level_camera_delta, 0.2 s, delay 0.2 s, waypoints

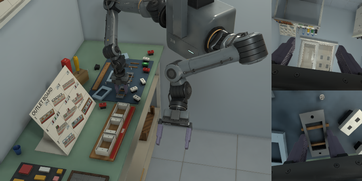R -179 1374 1742, 0 100 0, 97 0 -24, 45. L 67 983 921, -22 50 -84, 97 0 -25, 94. Base. Camera 1403, -4 62 78, 100 7 0

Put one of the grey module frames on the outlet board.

R500494500499500500490 L499499500501500500500 B500500500
